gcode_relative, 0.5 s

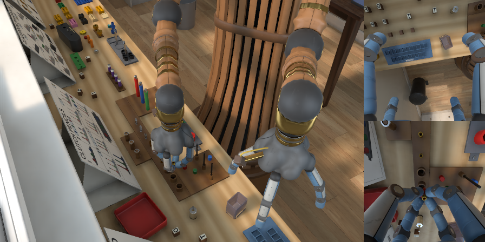R 689 -1 90, 0 0 -100, -19 98 0, 12, tips 0 -16 178, 16 1 179, 0 15 178, -15 0 179. L 766 328 281, 0 0 -100, 0 -100 0, 195, tips 0 110 179, 110 0 179, 0 -110 179, -110 0 179. Camera 1302 361 1020, -61 -33 -72, -45 89 -2

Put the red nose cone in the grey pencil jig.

T1 G91 G1 X-94.7 Y-13.4 Z24.9 A0.0 B0.0 C0.0 S0.0
T2 G91 G1 X-0.4 Y-0.2 Z0.4
